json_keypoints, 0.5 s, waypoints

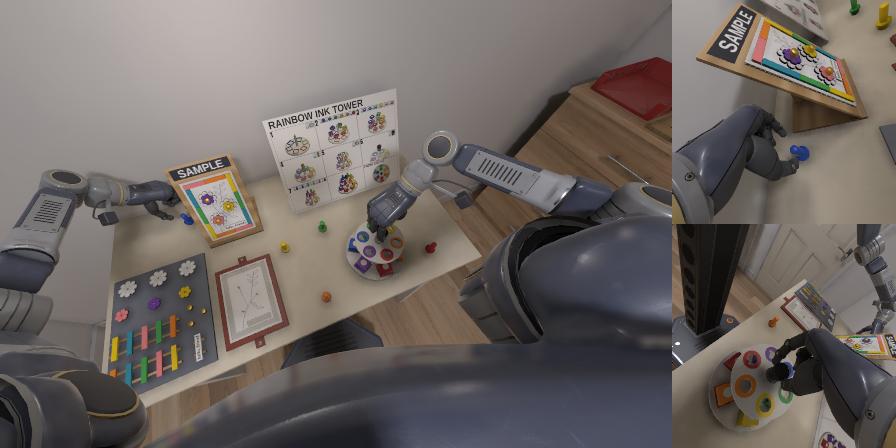R 328 -208 139, -2 3 -100, -32 95 3, 4, tips 0 33 124, 29 58 125, 7 45 69, -10 42 62, -22 41 56. L 596 355 72, 3 -5 -100, -48 87 -5, 25, tips 16 -19 125, 15 -74 125, 6 -43 74, -10 -40 66, -22 -39 60. Base. Head -15 60. Camera 98 -18 657, 48 -13 -87, -26 -96 0
{"right": {"points": [330.2, -211.4, 259.3, 331.6, -219.3, 139.0, 324.0, -196.9, 139.8], "thumb": [-0.4, 32.6, 124.2], "index": [29.2, 58.0, 124.8], "middle": [6.8, 44.5, 69.3], "ring": [-9.6, 42.3, 61.8], "little": [-21.9, 40.5, 56.2]}, "left": {"points": [593.2, 360.5, 191.5, 585.6, 374.4, 70.4, 607.2, 335.1, 72.9], "thumb": [15.5, -18.8, 124.7], "index": [14.9, -74.2, 125.4], "middle": [6.4, -43.2, 73.9], "ring": [-9.8, -40.1, 65.7], "little": [-21.6, -38.8, 59.6]}, "base": [0.0, 0.0, 0.000], "head": [-0.268, 1.047]}

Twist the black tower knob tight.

{"right": {"points": [330.4, -211.0, 260.1, 331.1, -217.1, 139.9, 324.8, -198.2, 140.5], "thumb": [14.6, 40.2, 121.7], "index": [20.9, 51.3, 121.7], "middle": [6.8, 44.5, 68.5], "ring": [-9.6, 42.3, 61.4], "little": [-21.6, 40.6, 55.8]}, "left": {"points": [593.5, 360.2, 191.3, 585.9, 374.2, 70.3, 607.6, 334.8, 72.7], "thumb": [15.3, -18.3, 124.7], "index": [14.9, -74.7, 125.3], "middle": [6.3, -43.4, 73.7], "ring": [-9.8, -40.1, 65.8], "little": [-21.3, -38.9, 59.1]}, "base": [-0.6, -0.2, 0.000], "head": [-0.267, 1.046]}
